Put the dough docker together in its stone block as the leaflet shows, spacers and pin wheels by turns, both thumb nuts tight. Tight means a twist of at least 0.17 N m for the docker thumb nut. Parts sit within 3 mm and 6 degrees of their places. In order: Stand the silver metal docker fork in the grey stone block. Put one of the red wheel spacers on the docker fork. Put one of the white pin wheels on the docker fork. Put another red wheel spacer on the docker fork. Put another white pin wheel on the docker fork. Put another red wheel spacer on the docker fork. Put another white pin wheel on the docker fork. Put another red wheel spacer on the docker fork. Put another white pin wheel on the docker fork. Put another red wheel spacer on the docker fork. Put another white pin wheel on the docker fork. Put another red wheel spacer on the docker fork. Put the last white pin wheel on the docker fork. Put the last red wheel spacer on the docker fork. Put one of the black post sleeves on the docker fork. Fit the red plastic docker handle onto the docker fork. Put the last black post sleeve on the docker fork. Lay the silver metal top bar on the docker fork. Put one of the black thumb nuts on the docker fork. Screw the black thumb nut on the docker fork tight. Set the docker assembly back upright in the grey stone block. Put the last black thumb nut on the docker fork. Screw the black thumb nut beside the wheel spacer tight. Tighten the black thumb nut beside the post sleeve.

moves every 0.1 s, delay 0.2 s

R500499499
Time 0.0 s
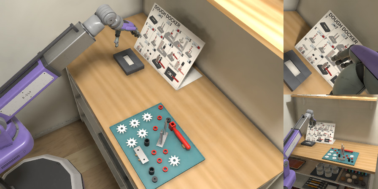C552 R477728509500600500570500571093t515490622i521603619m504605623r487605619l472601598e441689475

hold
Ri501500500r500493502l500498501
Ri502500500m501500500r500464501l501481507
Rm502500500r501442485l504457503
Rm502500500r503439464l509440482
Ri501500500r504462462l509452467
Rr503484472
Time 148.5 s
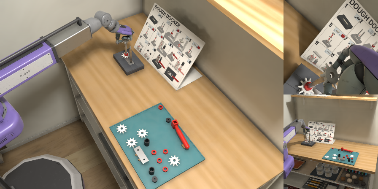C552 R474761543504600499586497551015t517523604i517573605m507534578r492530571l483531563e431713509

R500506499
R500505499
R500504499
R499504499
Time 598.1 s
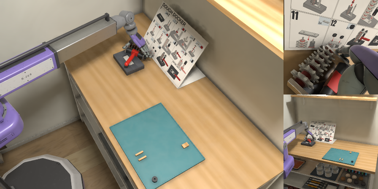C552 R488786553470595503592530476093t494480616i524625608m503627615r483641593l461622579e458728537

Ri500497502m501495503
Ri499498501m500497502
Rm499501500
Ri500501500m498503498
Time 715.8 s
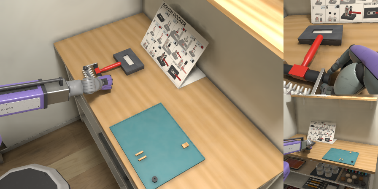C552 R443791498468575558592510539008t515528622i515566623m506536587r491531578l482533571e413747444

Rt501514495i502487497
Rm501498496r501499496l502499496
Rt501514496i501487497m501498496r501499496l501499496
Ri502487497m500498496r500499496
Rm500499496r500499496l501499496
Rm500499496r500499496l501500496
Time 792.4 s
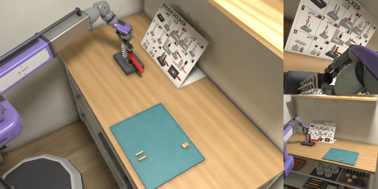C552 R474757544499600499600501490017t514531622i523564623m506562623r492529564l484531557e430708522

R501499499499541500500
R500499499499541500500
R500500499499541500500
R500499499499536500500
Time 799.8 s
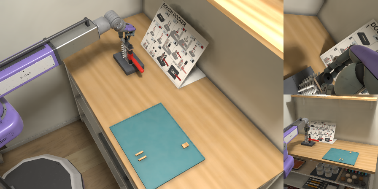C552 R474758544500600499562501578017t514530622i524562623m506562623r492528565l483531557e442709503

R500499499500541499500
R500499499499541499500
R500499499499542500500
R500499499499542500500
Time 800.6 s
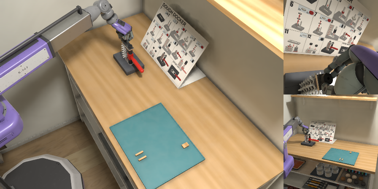C552 R474758544499600500597501475017t514530622i524562623m506562623r492528565l483531557e430708526

R500499500499541500500
R500499499499541500500
R500499499499536501500
R500499499499527501500
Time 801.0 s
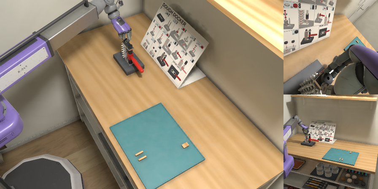C552 R474758544500600500568500427017t515530622i524562623m506562622r492529564l483531557e435708540

R500499499500517501500
R500499499500508501500
hold
hold
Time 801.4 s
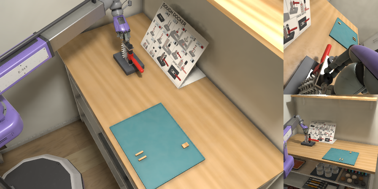C552 R474758544500600500540500409017t515530622i524562623m506562622r492529564l483531557e443708548

Rt502508498i499495499m500496499
Rt500502500i500499500m500499500r500500499l500500501
Rt500499500i500501500m500501500r499500500l499500500
Rr499500500l501500500
Rt500499500i500501500m500501500r501500500l501500500
Rt500499500i500501500m500501500r501500500l501500500
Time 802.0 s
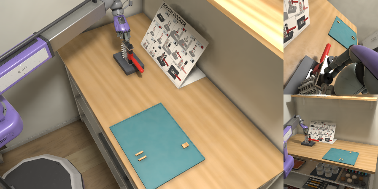C552 R474758544499600500540500408020t515529622i525564623m506564623r492529565l483531556e444708549

Rt500496500i500504500m500504500
Rt500495500i500506500m500508500r499500503l500499504
Ri499505500m500506500r499501507l499500508
Ri499503500r499501505l499500507
Rr500500503l499502509
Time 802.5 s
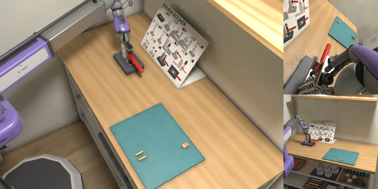C552 R474758544499600500540500408027t514525622i525568623m506568623r493529566l483530557e444708549

Rt501500500i500501500r500501503
Rl500502505
Rr499501503
Rr499501503l501501502
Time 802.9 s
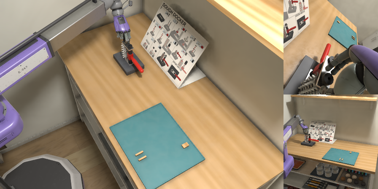C552 R474758544499600500540500408032t515523622i524571623m506571623r492530573l482531567e444708549

Rr499501503
hold
Rr500500501l501500501
R499498498500495500500
R499498499500487500500
R500498499500473500500
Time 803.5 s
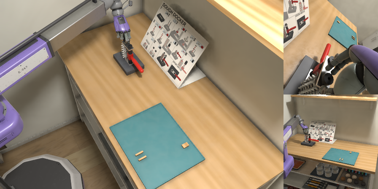C552 R474758544499600500540500408032t515524622i524571623m506571623r491532578l482532570e444708549

R500499499500460500500
R500499498501452500500
R500499498501448499500
R500499498501448499500
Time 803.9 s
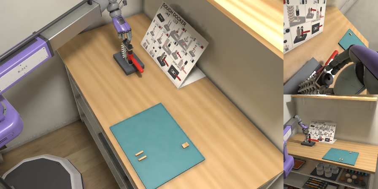C552 R474758544498600499568500427032t515524622i524571623m506571623r491531578l482532570e437708543

R499499498501448499500
R499498498501448499500
R500498497501448500500
R500499498501448500500
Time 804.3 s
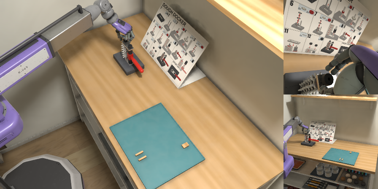C552 R474758544499600498600501490032t515524622i524571623m506571623r491531578l482532570e430708525

R500499498502448500500
R500499498502448500500
R501498498502448500500
R501499498501448501500
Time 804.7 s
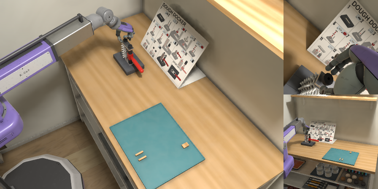C552 R474758544500600498581501559032t515524622i524571623m506571623r491531578l482532570e435708508

R501499498501448501500
R500499498501449501500
R500498499501448501500
R500498499501455501500
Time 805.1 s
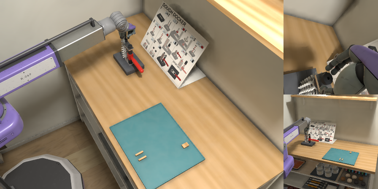C552 R474758544502600498521501598032t515524622i524571623m506571623r491531578l482532570e451708501

R501498499501465502500
R500499498500479502500
R500499498500490501500
hold
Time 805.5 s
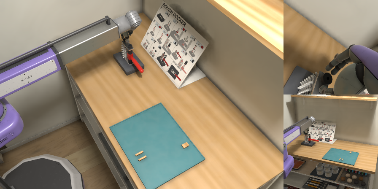C552 R474757544502600500461500592032t515524622i524571623m506571623r491531578l482532570e467708505

hold
Rt500501500m500499500
Rt500505500i500497500m500496500
Rt500506500i500496500m500495500
Rt500505500i500496500m500495500
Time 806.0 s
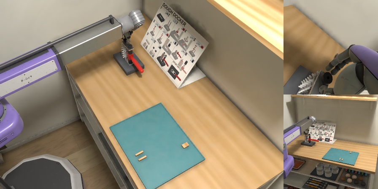C552 R474757544501600501453500588032t515524622i524571623m506571623r491531578l482532570e469708506

Rt500505500i500496500m500495500
Rt500505500i500496500m500495500
Rt500505500i500496500m500495500
Rt500502499i499499500m500498499
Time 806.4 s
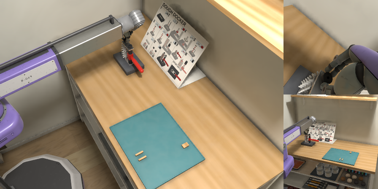C552 R474757544501600500453500588020t515530622i524566623m506565623r491531578l482532570e469708506

R499499499t500507497i499498499m500497498r500499498l501500499
Rt501512495i499495498m499494497r500499496l501499496
Rt501513495l502499496
Ri499495499r500499496l502499496
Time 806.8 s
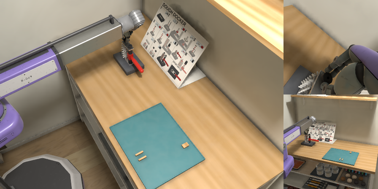C552 R474757544501600500453500588018t515531622i524565623m507564623r491531578l482532570e469708506

Rt501512496m500494498r500499496l502500496
Ri499494499r500499496l501499496
Rr500499496l501499496
Rr500499496l501499496
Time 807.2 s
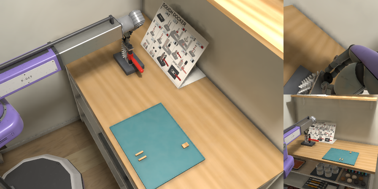C552 R474757544501600500453500588017t515532622i523565623m506564623r492530573l483531564e469708506

hold
Rr500499496
hold
R499498500r500500496l500501499
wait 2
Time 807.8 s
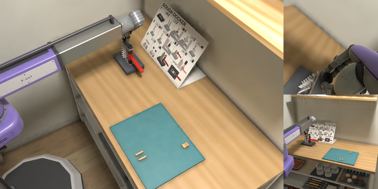C552 R474757544501600501453500588017t515532622i524565623m506564623r492528568l484530559e469708506

Rr500500497l500501499
hold
R499499499500503500500
R499499499500509500500
R499500499500517500500
R500500500500528500500
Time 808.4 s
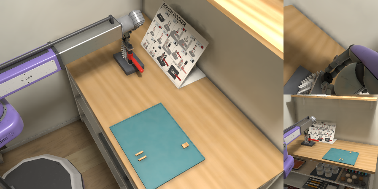C552 R474757544501600500454500589017t515532622i524565623m506564623r492528564l483531556e469708506

R500500500500537500500
R499500499500541499500
R499500499500541499500
R499500499500541499500
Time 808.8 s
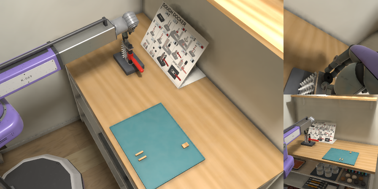C552 R474758544500600500488500599017t515532622i524564623m506564623r492528564l483531556e460708502

R499500500500541499500
R499500499500541499500
R500500499500541499500
R500500500500541499500
